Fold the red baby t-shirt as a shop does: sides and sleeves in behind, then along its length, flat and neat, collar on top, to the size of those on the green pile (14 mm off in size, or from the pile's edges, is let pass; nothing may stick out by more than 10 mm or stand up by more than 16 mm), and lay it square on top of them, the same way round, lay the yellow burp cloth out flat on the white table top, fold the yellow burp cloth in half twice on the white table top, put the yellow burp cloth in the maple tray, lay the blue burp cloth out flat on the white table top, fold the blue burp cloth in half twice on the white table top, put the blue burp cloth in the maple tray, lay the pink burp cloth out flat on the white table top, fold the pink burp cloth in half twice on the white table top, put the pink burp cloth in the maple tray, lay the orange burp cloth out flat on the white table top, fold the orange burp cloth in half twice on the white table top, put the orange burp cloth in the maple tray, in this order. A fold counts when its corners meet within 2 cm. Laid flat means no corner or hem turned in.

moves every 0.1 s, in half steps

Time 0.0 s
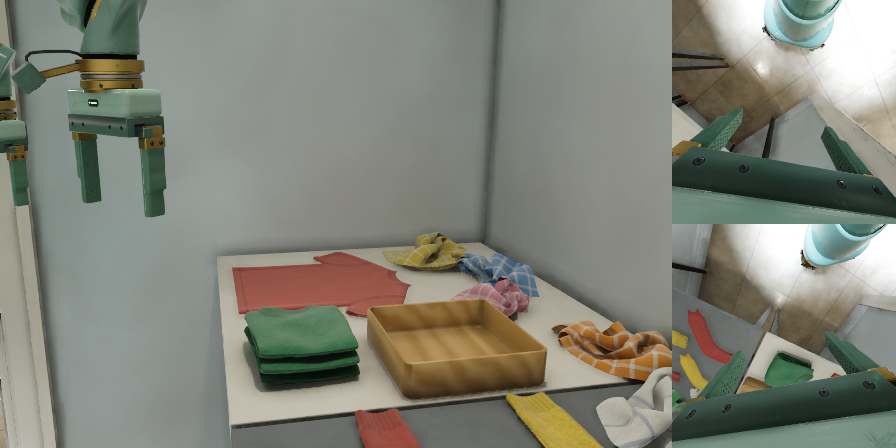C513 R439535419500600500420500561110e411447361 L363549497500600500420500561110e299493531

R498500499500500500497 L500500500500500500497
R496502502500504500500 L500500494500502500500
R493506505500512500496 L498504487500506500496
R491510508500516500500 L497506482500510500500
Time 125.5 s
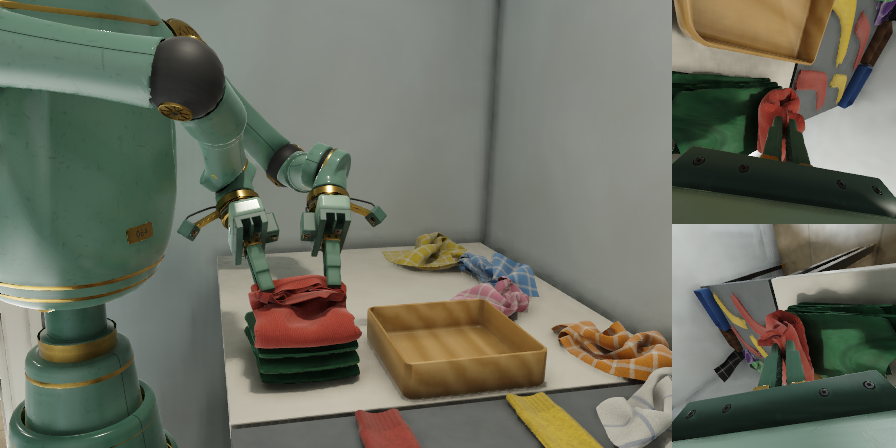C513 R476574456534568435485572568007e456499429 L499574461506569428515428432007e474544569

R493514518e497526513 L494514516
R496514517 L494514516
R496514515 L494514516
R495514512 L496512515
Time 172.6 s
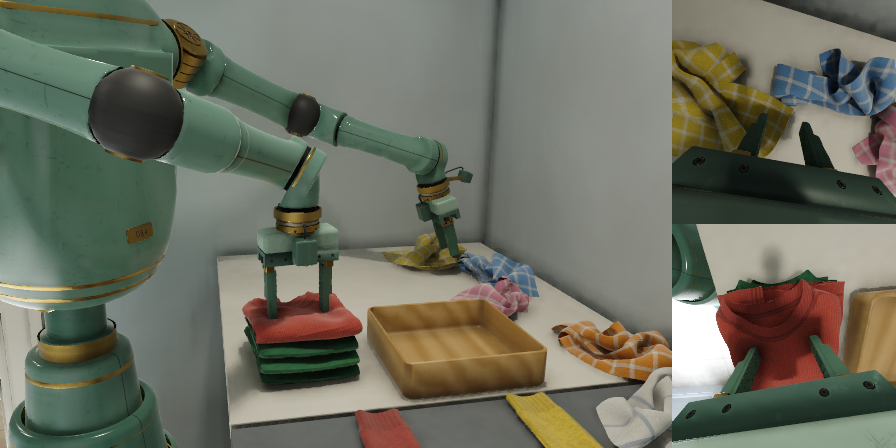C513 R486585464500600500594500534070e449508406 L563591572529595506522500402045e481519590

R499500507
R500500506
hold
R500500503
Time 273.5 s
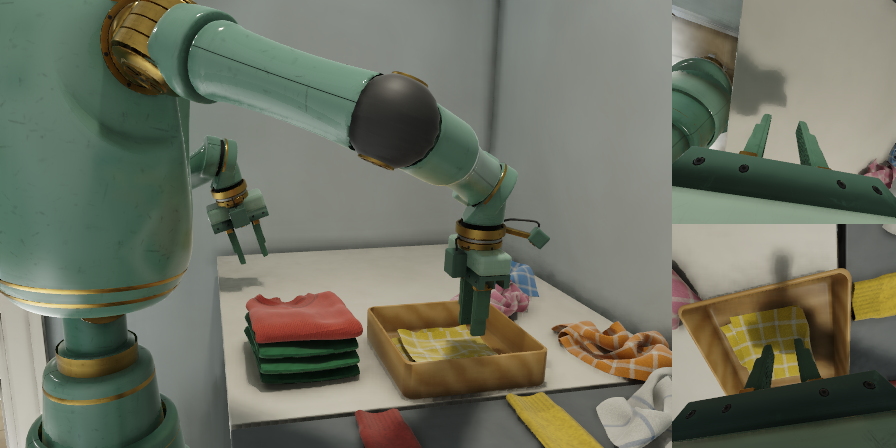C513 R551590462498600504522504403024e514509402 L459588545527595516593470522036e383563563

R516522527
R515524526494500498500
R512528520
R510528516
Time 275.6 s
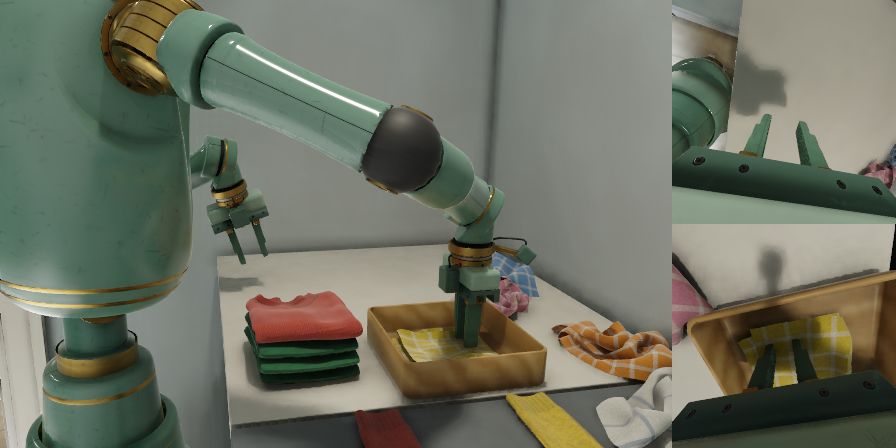C513 R552600473500600500522500403025e517517415 L459588546527595516593470522036e383563563

R498502499
R498506499
R500506500
R500504500
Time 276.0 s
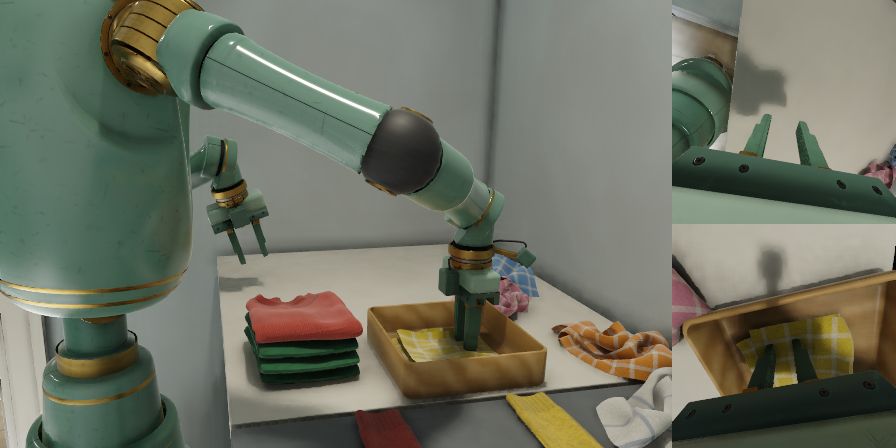C513 R552601473500600500522500403025e517518416 L459588546527595516593470522036e383563563

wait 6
R500498500
hold
R499500502
R496502502
R495500503
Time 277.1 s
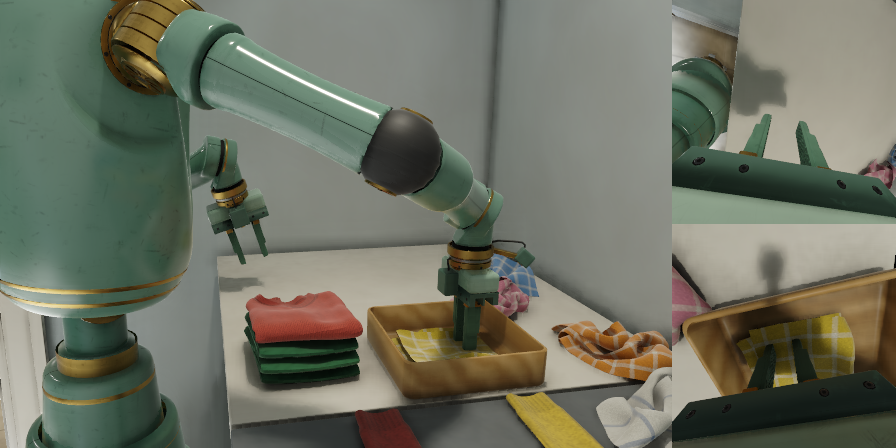C513 R551601473500600500522500403025e517518416 L459588546527595516593470522036e383563563

R496500505
R495500506
R493500505
R493500505
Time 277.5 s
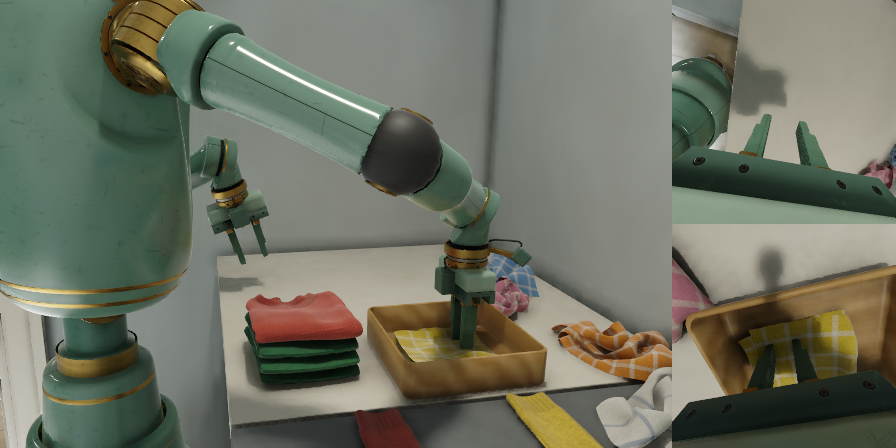C513 R550601474500600500522500403025e517518416 L459588546527595516593470522036e383563563

R495500506
R496500505
hold
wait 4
R497500500
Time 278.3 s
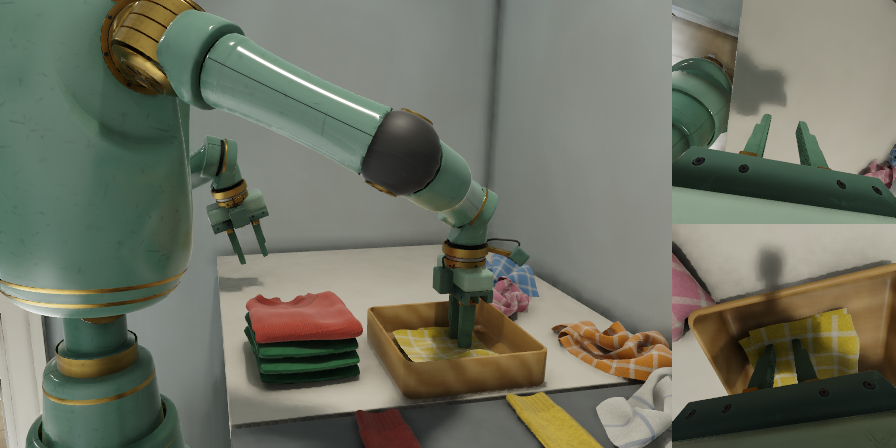C513 R550601475500600500522500403025e517518416 L459588546527595516593470522036e383563563

R496500502
R495500503
R495500503
R495500503
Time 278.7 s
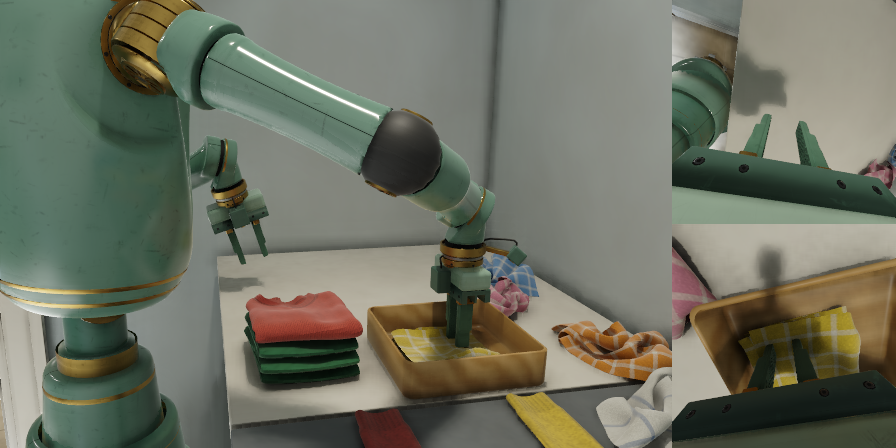C513 R549601475500600500522500403024e517518416 L459588546527595516593470522036e383563563

R495500503
R495500503
R495500503
R495500503
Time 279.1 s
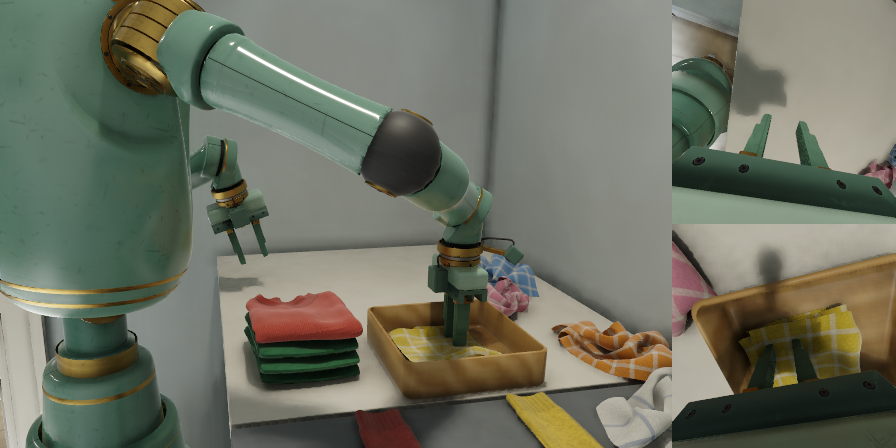C513 R548601476500600500522500403024e517518416 L459588546527595516593470522036e383563563

R495500503
R496498502
R497500500
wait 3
R501500498
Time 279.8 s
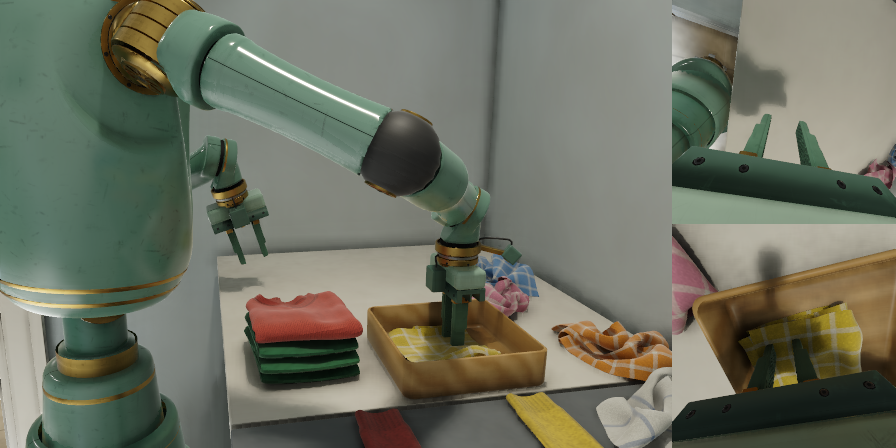C513 R547601476500600500522500403025e517518416 L459588546527595516593470522036e383563563

R503500497
R504498495
R505500497
R505500497
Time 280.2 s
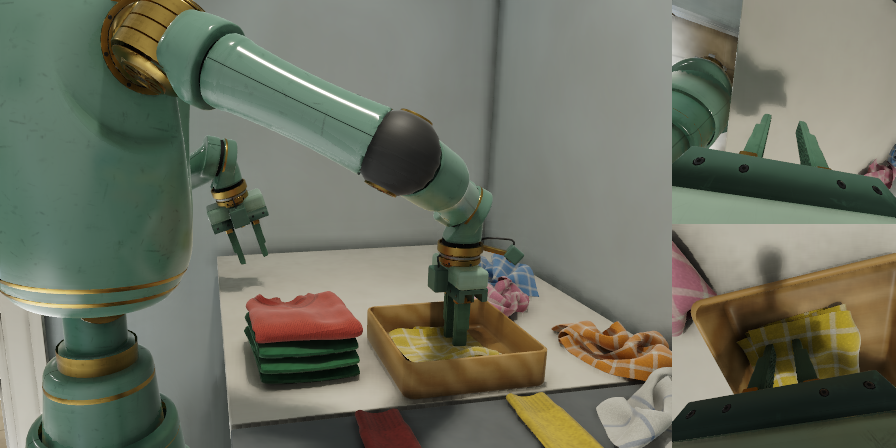C513 R548601476500600500522500403025e517518416 L459588546527595516593470522036e383563563

R505500497
R507500495
R504500495
hold
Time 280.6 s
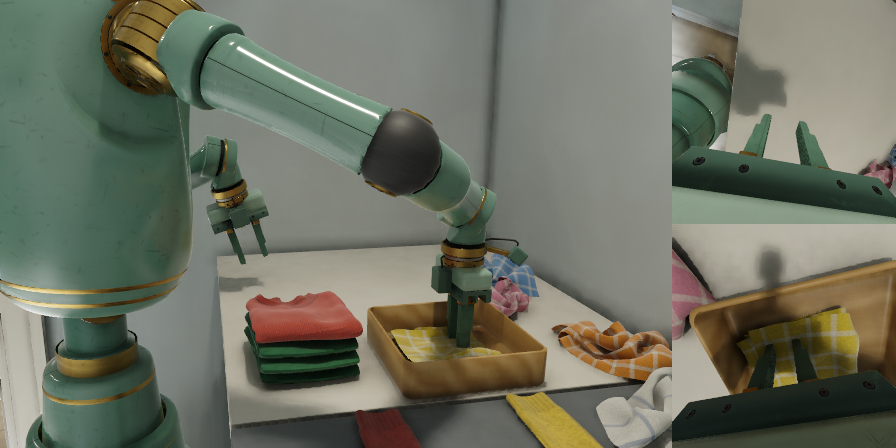C513 R549601475500600500522500403025e517518416 L459588546527595516593470522036e383563563

hold
hold
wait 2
R500490500500494500500
R501482498501484498506
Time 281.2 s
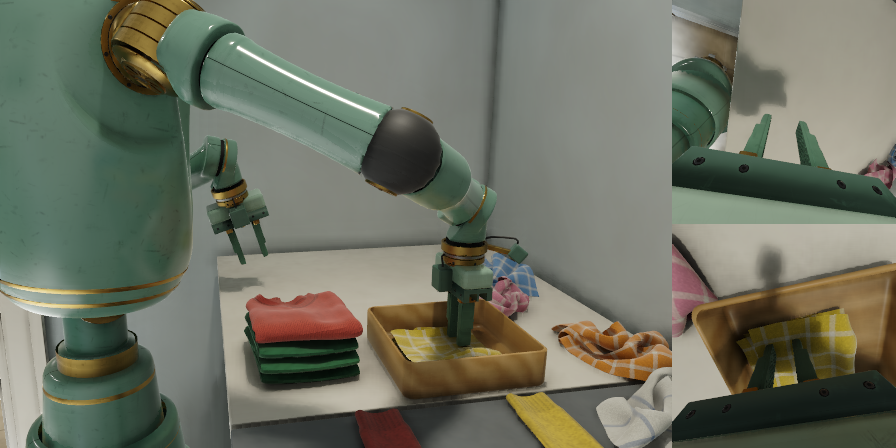C513 R549600475500600500524500403025e517518416 L459588546527595516593470522036e383563563

R508484499501474498500
R514490499500468500500
R514500502500464500500
R513508503500466500500
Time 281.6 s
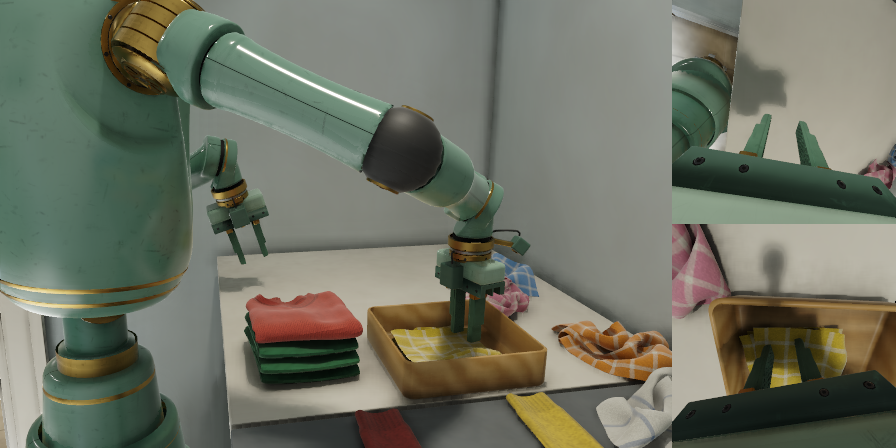C513 R552598475500600500549500413031e517517416 L459588546527595516593470522036e383563563

R506512502500480500500
R502512501
R500508500
hold
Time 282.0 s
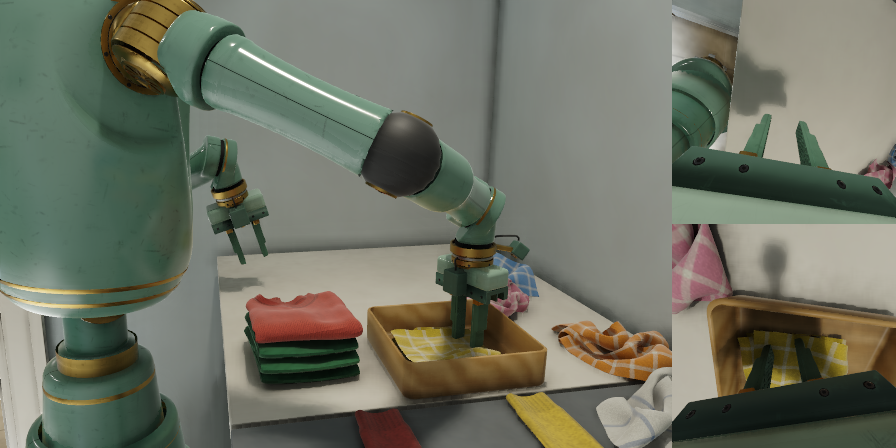C513 R553601475500600501554501416031e517519418 L459588546527595516593470522036e383563563

hold
hold
hold
R498500499
R498502499
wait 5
R500500500498500499495
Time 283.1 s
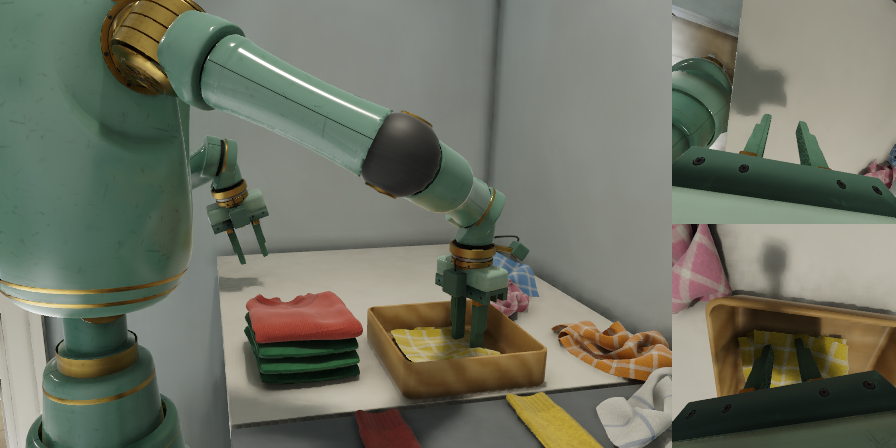C513 R553601475500600501554501416031e517519417 L459588546527595516593470522036e383563563

R499500502
R497500503500500500496
R496500505
R496500505500500500496
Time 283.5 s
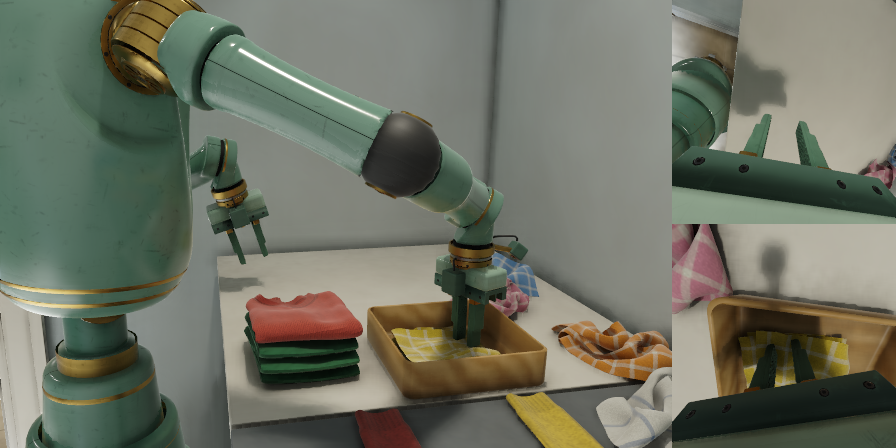C513 R552601475500600500554500416022e517519418 L459588546527595516593470522036e383563563

R496500505
R496498505500500500496
R496500505
hold
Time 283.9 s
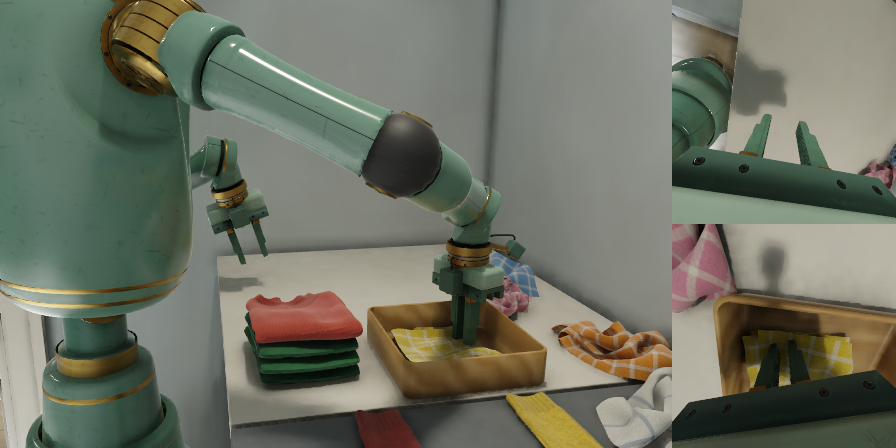C513 R552601476500600500554500416014e517519418 L459588546527595516593470522036e383563563

R499500502
hold
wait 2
R500490500502504501500
R498480499503508503521
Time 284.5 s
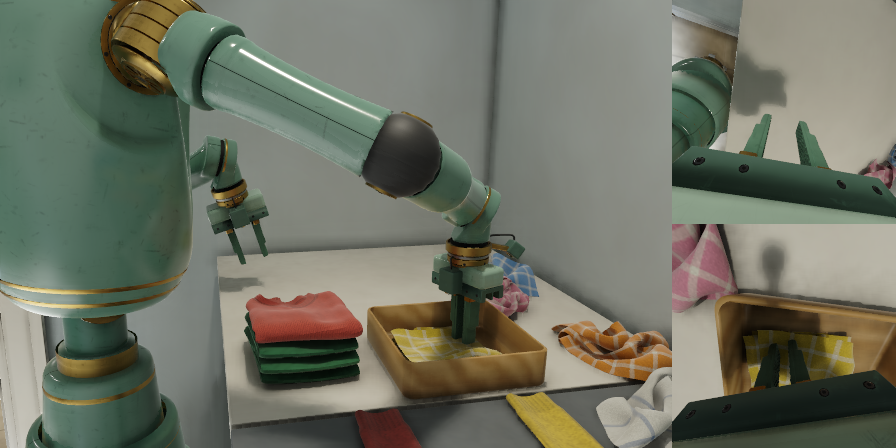C513 R552600477500600500553501415014e517519418 L459588546527595516593470522036e383563563

R496484492503508503500
R494496485
R495500488500500500500
R498500496
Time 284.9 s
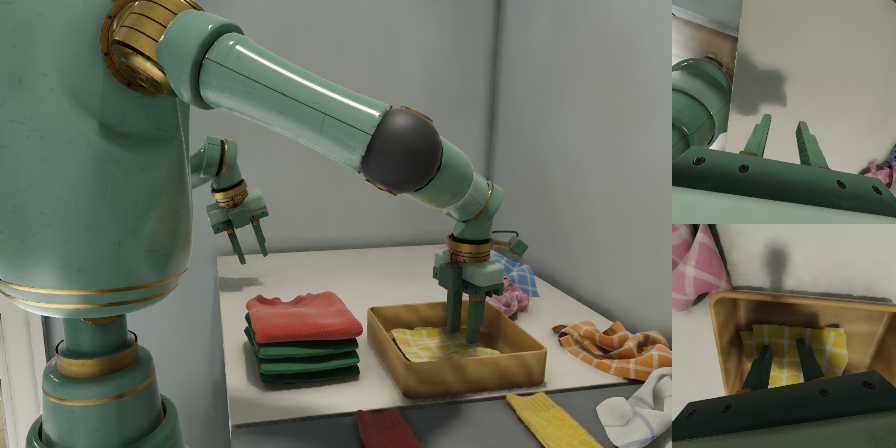C513 R551598474499600502550502413035e517517415 L459588545527595516593470522036e383563563

R500508500
R500516500
R500512500
hold
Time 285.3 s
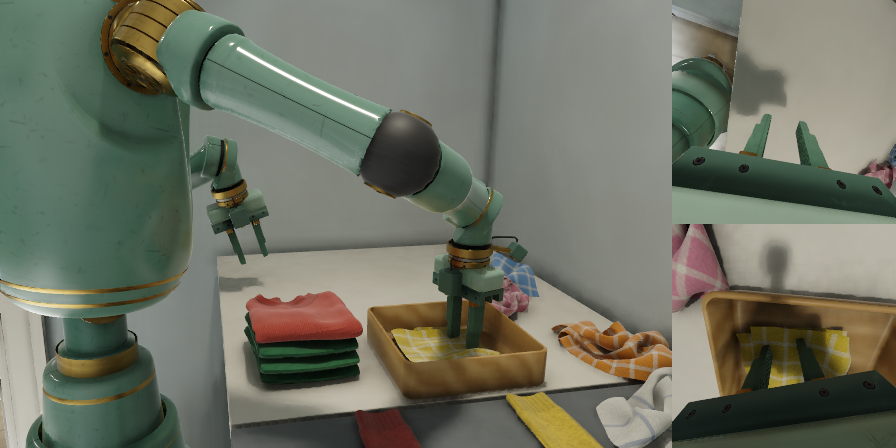C513 R551601474499600502550502413035e517519416 L459588546527595516593470522036e383563563

hold
hold
R500502500
R500506500
hold
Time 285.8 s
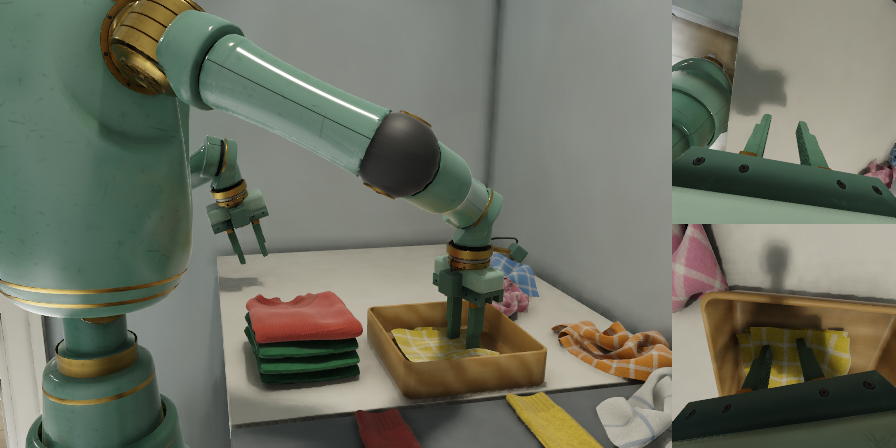C513 R551601474499600502550502413035e517519416 L459588545527595516593470522036e383563563

hold
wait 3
R500504500500500500495
R499502502
R497502503500500500495
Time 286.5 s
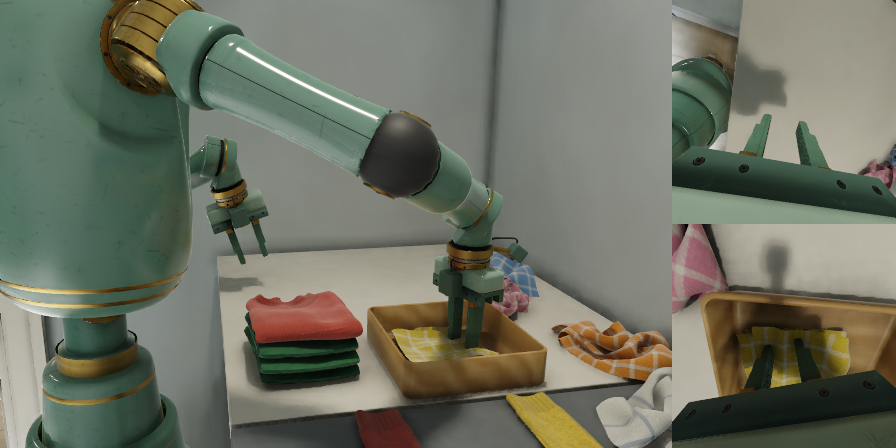C513 R551601475499600502550502413030e517519416 L459588546527595516593470522036e383563563

R496504505
R496502505500500500496
R495502506
R496504505500500500496
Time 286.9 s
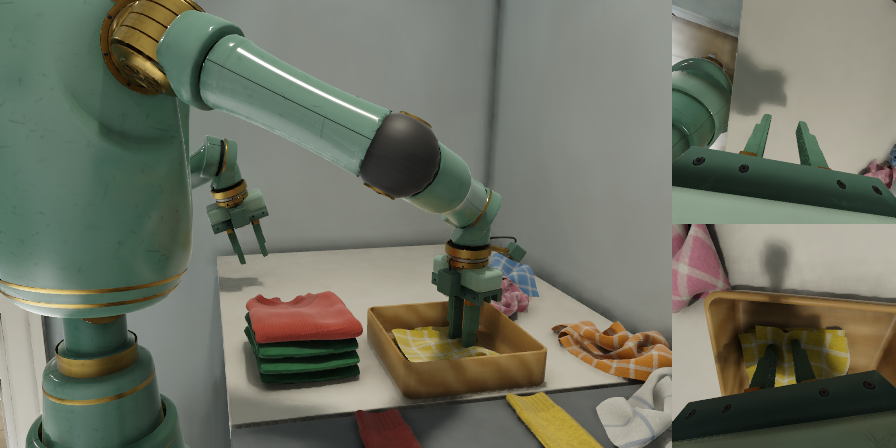C513 R551601475499600501550502413022e517519417 L459588546527595516593470522036e383563563

R495502506
hold
hold
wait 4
R497504503500500500504
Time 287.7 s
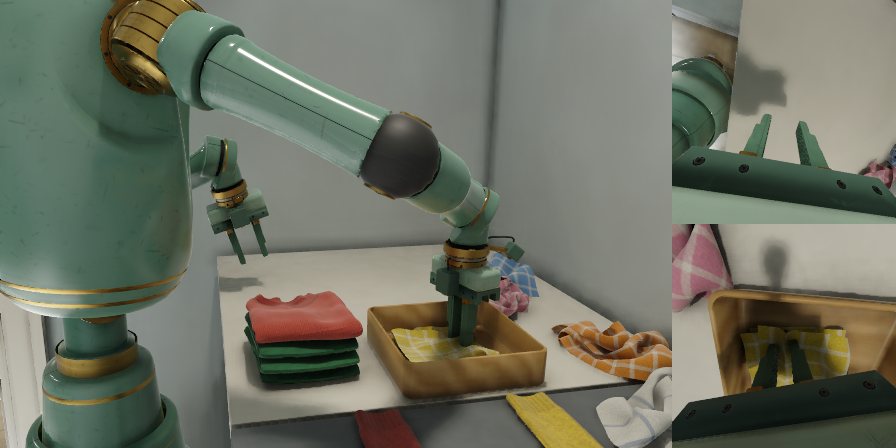C513 R550601476499600501550502413018e517519417 L459588545527595516593470522036e383563563

R496502505
R495502506500500500504
R495502506
R495502506502500501505
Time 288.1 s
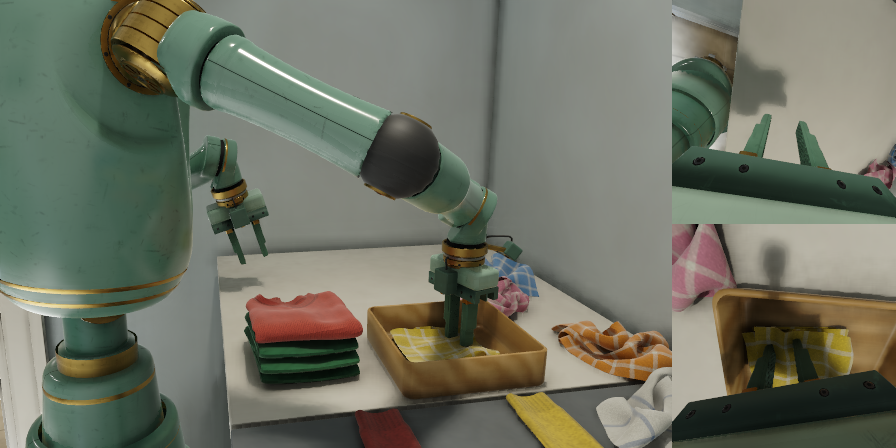C513 R550601477499600501550501413026e517519417 L459588545527595516593470522036e383563563

R495502506
R495502506500500500504
R495504506
R496502505
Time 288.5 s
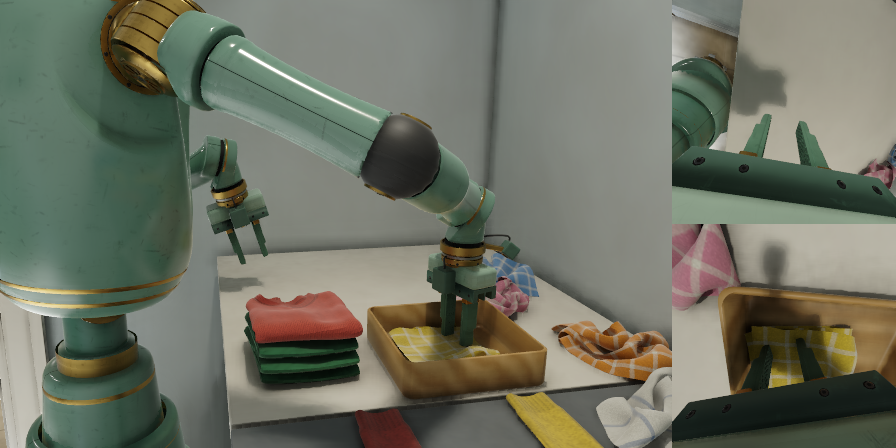C513 R549601478499600501550501413034e517520418 L459588545527595516593470522036e383563563

hold
hold
hold
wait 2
R499486502502500501500
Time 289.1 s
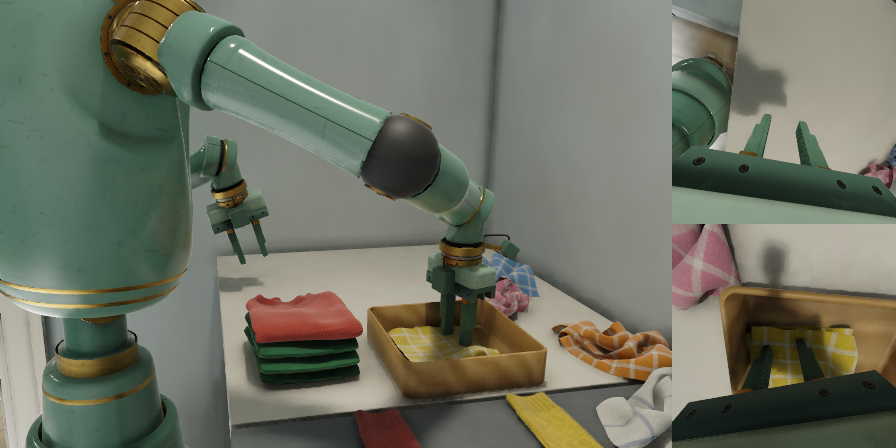C513 R549600478499600501550502413034e517520418 L459588545527595516593470522036e383563563

R498468499
R499444492
R500426484
R504424483
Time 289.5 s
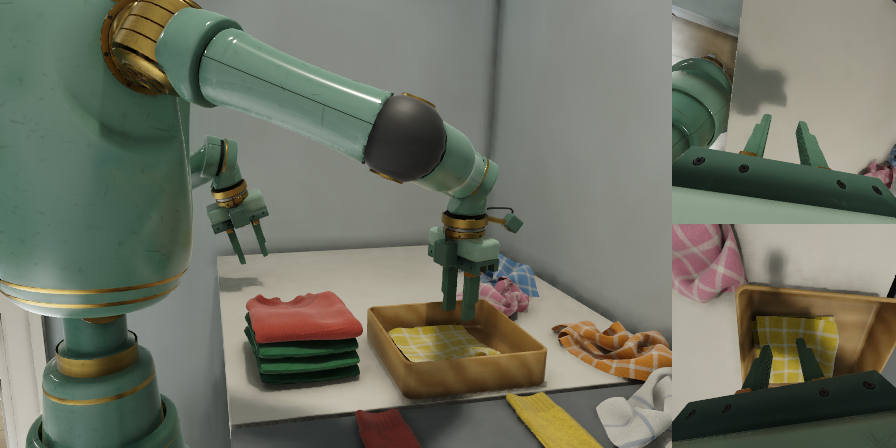C513 R549587476499600502550502413034e517514413 L459588546527595516593470522036e383563563

R509436486
R506462492
hold
hold
hold
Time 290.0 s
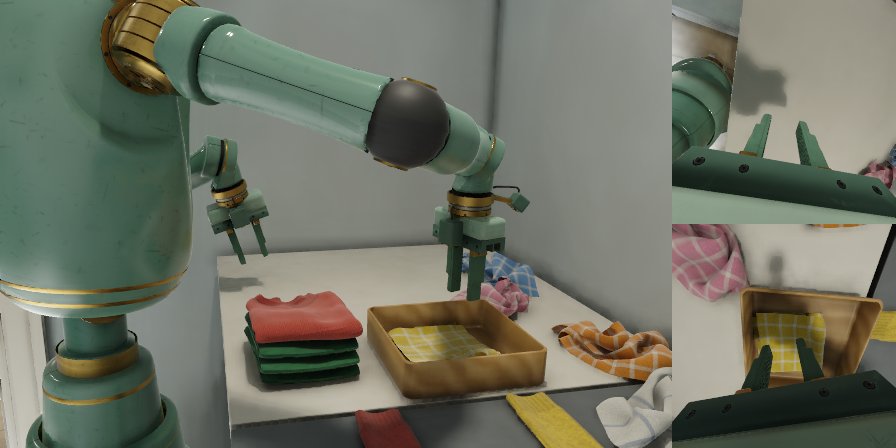C513 R550581474499600502550502413034e518510411 L459588546527595516593470522036e383563563

R499522504
R495546509
R494562510498500499500
R494566510
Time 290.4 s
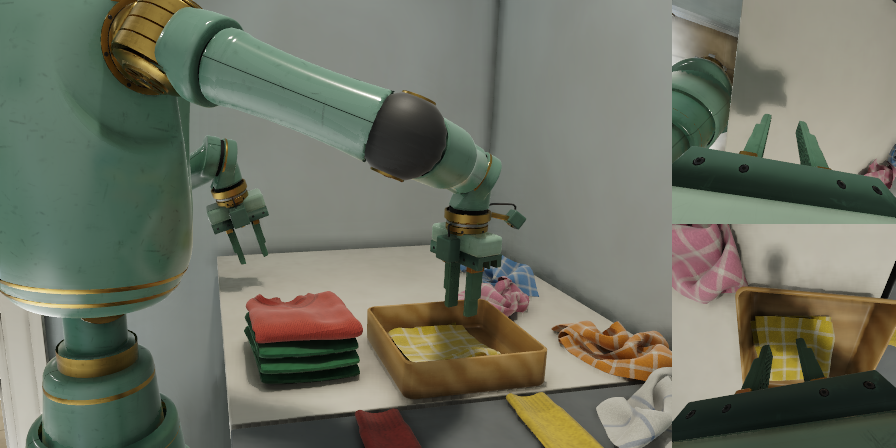C513 R550589476499600501550502413034e517514414 L459588546527595516593470522036e383563563

R492562509498500499500
R494550508
R496530505
hold
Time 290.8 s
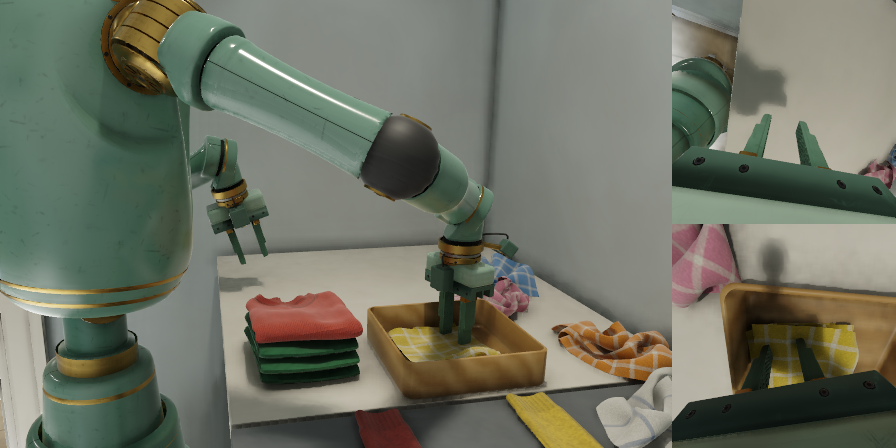C513 R548601478499600500550501413035e517520418 L459588546527595516593470522036e383563563

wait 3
R498502499
hold
hold
R500500500498500499500
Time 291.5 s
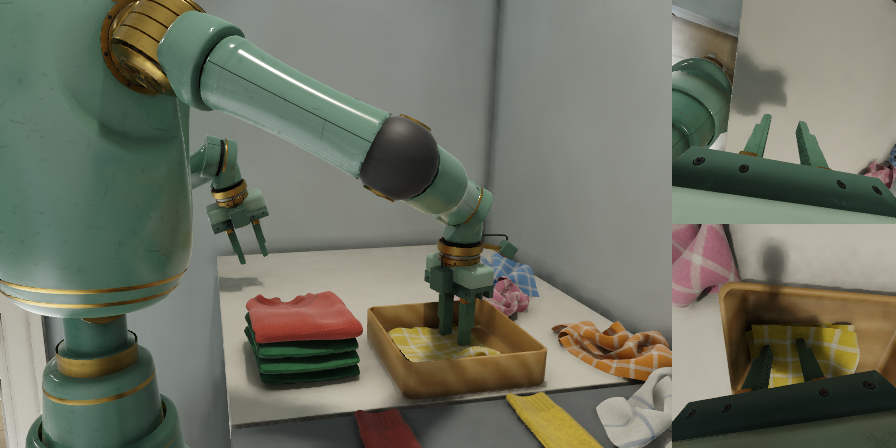C513 R548601478499600501550501413035e517520418 L459588546527595516593470522036e383563563

hold
hold
R501500498
R504500495
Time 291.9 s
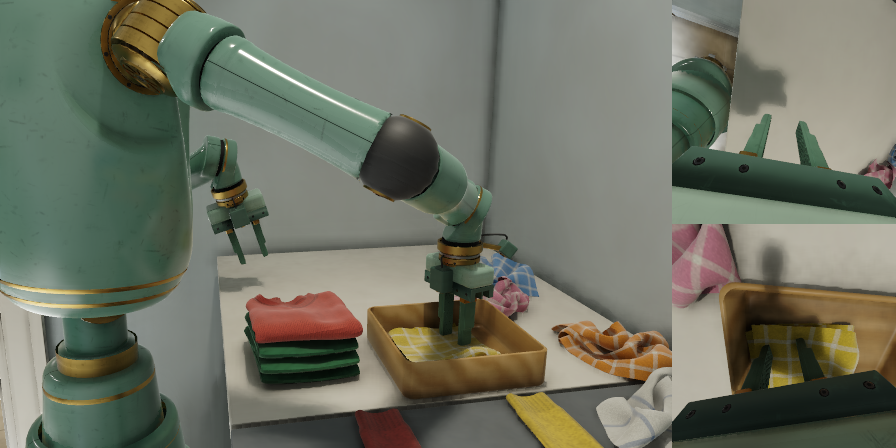C513 R548601478500600500550500413035e517520418 L459588546527595516593470522036e383563563

R505500494
R504500495
R504500495
R504500495
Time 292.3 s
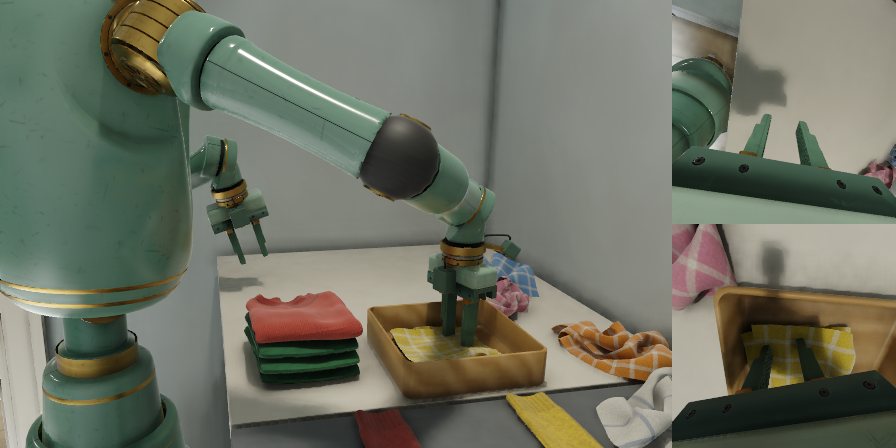C513 R549601477500600500550500413035e517520417 L459588546527595516593470522036e383563563

R504500495
R504500495
R503500497
hold
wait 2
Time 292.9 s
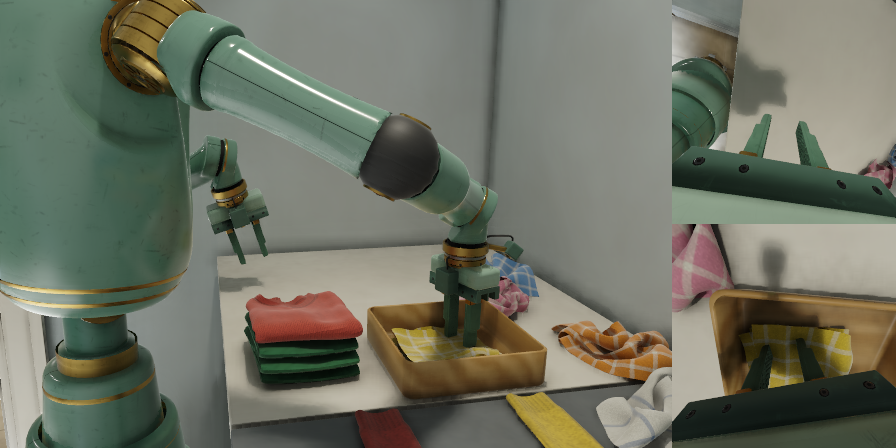C513 R550601476500600500550500413035e517520417 L459588546527595516593470522036e383563563

R500484500
R500466500
R501446498
R504432495
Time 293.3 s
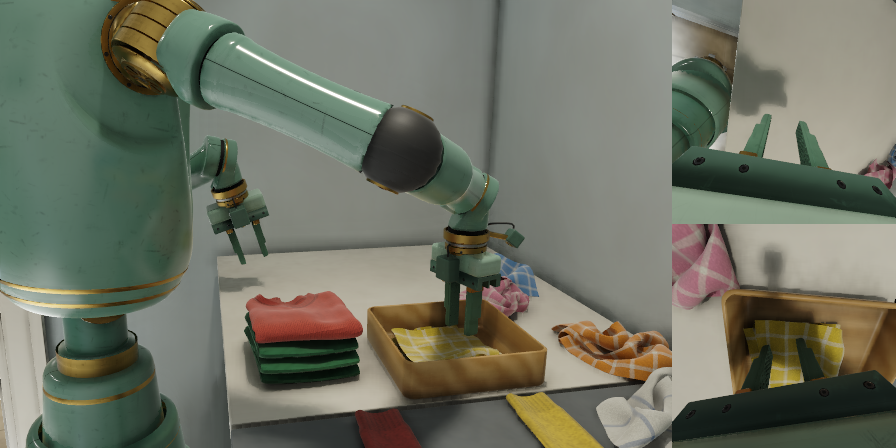C513 R550594476500600500550500413034e517516415 L459588546527595516593470522036e383563563

R505428497
R505436497
R503462500
R500486500
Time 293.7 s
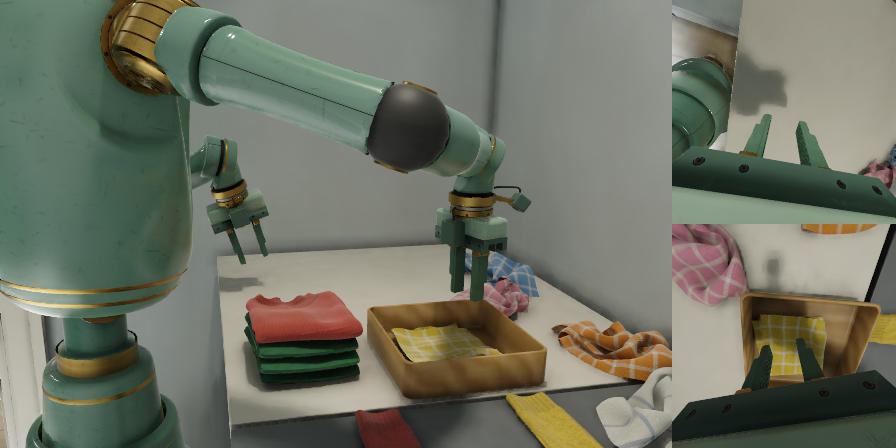C513 R552581475500600500550500413034e518511412 L459588546527595516593470522036e383563563

R500498500
hold
hold
hold
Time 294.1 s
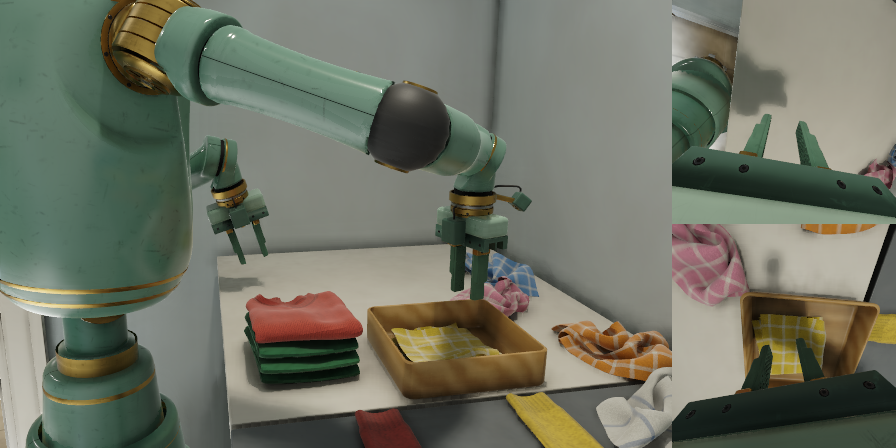C513 R552581475500600500550500413034e518511412 L459588546527595516593470522036e383563563

R497520500
R496544499
R496560502
R496566505
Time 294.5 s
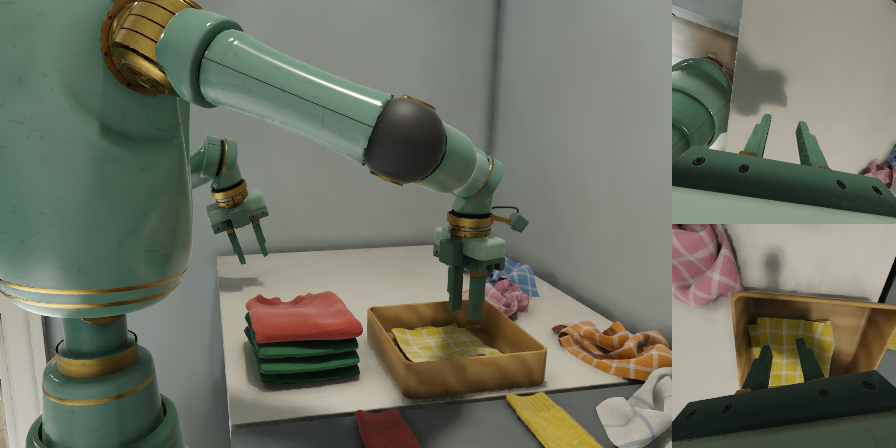C513 R551591476499600500550500413034e518515414 L459588545527595516593470522036e383563563

R495562503
R494552500
R497528500
hold
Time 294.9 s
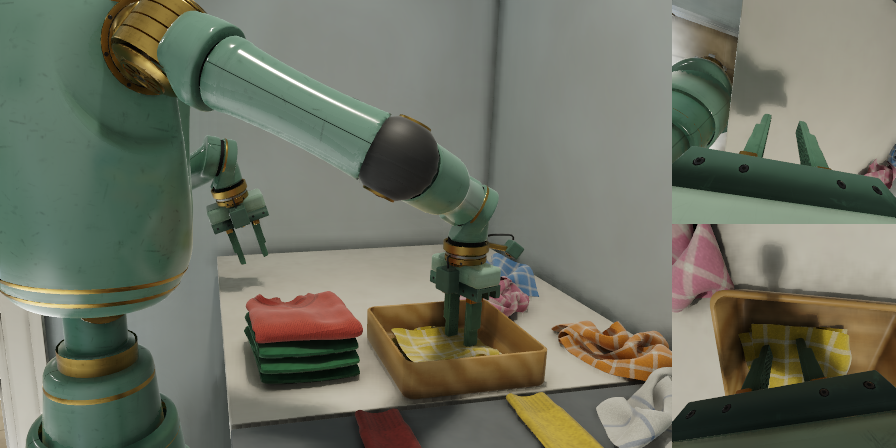C513 R550600476500600500550500413034e516520417 L459588545527595516593470522036e383563563

R500500500
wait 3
R498500499
R498502499
R500502500
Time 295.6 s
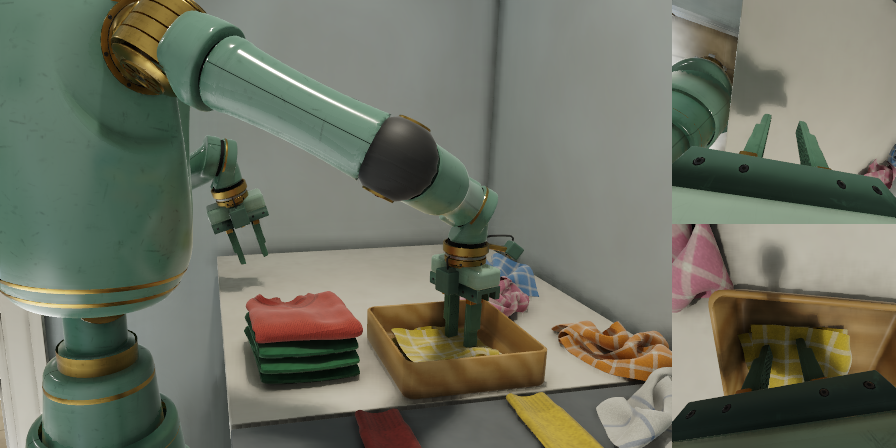C513 R550601476500600500550500413035e516520417 L459588546527595516593470522036e383563563

hold
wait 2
R497502500
R495500503
R495500503
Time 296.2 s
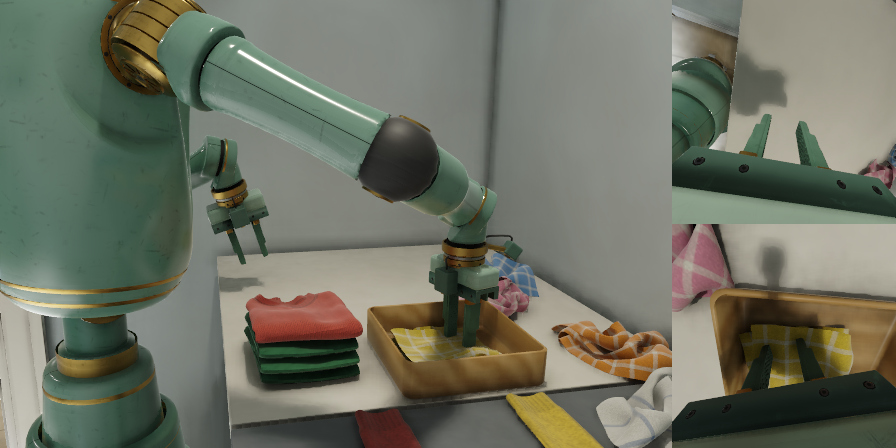C513 R550601476500600500550500413034e516520417 L459588545527595516593470522036e383563563

R496500505
R495500506
R493500505
R493500505
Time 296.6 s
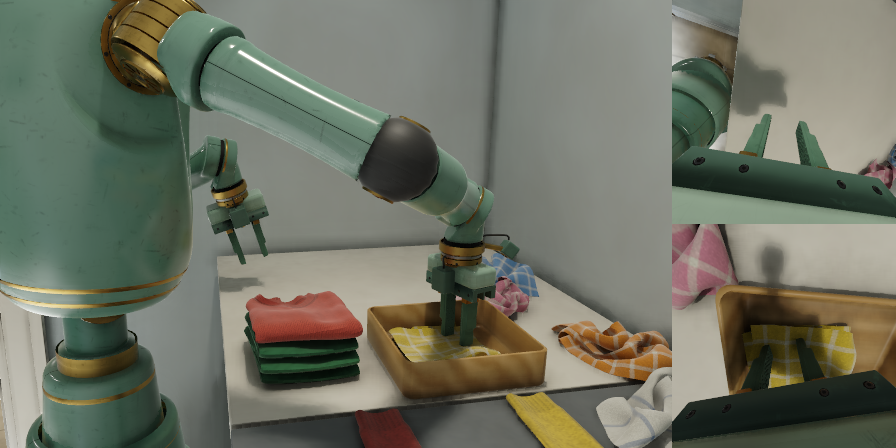C513 R549601477500600500550500413034e516520417 L459588546527595516593470522036e383563563

R495500503
R495500503
R495500503
hold
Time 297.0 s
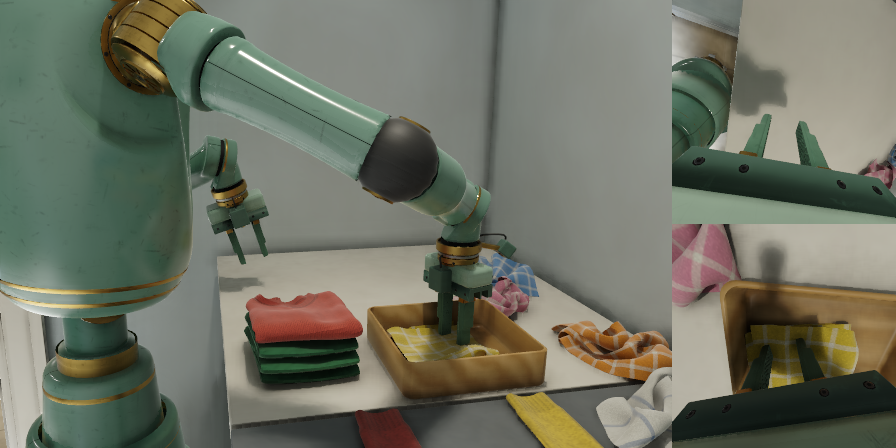C513 R548601478500600500550500413034e516520418 L459588546527595516593470522036e383563563

R499500502
hold
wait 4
R498484499
R500468497502502501500
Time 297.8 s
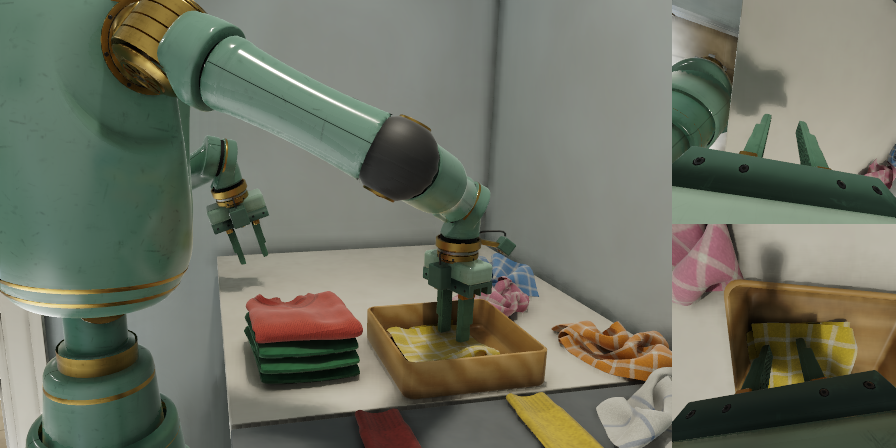C513 R548598478500600500550500413034e516520417 L459588546527595516593470522036e383563563

R509450489498510506500
R517438480495516509500
R526434472495520512500
R527442471495520512500
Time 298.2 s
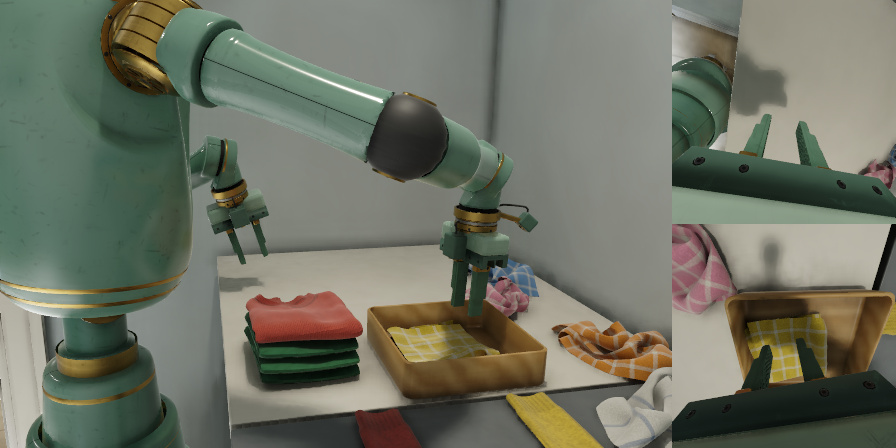C513 R552585473493600498538501408034e518514415 L459588546527595516593470522036e383563563

R518464481496512507500
R505488494
R500498500499500502500
hold
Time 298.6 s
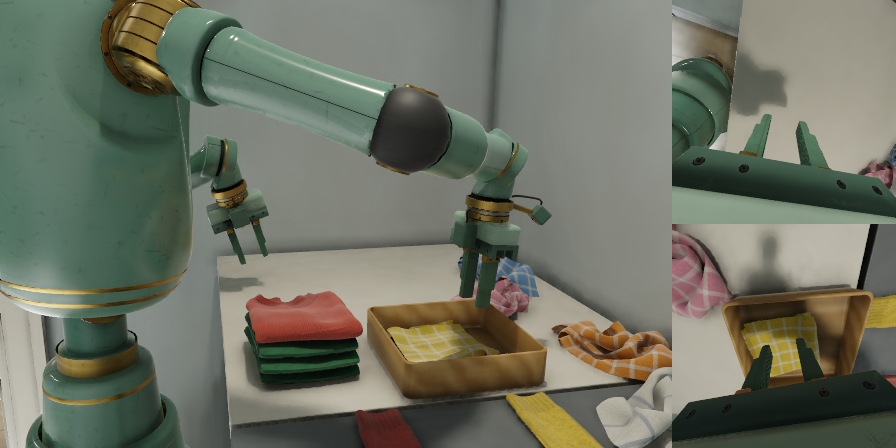C513 R554582472490599497535501406034e519512415 L459588546527595516593470522036e383563563

hold
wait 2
R508492494501506496500
R517484486502514491500
R525478482502518488500
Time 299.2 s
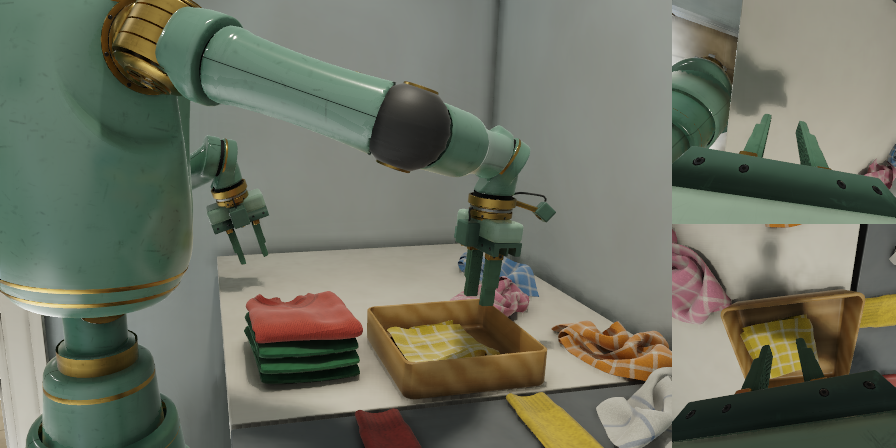C513 R556581470493600498530500405034e518511413 L459588546527595516593470522036e383563563

R530476480503520487500
R536480476504522485500
R540488471503524484500
R546494468500526484500
